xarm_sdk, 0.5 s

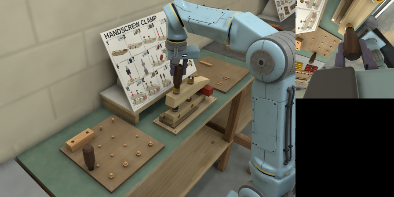R 468 -105 222, 0 0 -100, -67 -74 0, 29. Base. Camera 16 562 665, 53 -63 -57, -76 -65 0
arm.set_servo_cartesian([467.9, -105.4, 222.4, -179.9, -0.1, -42.0])
arm.set_gripper_position(341)
base.move(0.0, 0.0, 0.0)

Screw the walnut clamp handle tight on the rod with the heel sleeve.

arm.set_servo_cartesian([474.0, -118.0, 222.3, -180.3, 0.4, -100.1])
arm.set_gripper_position(5)
base.move(0.0, 0.1, 0.0)
